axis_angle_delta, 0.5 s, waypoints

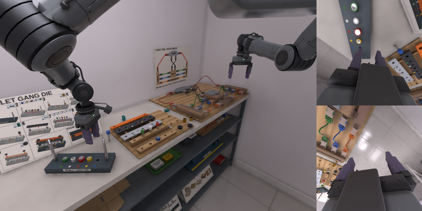R 590 -188 256, 0 0 -100, 0 -100 0, 94. L 111 564 110, 0 0 -100, 99 -13 0, 40. Base. Camera -407 239 490, 91 8 -40, 8 -100 -2

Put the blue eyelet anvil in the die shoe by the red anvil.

right position: 0.0 0.0 0.0
left position: 8.5 -16.6 0.4; rotation: 0.00 0.00 -1.00 25.3
base: 0.0 0.0 0.0
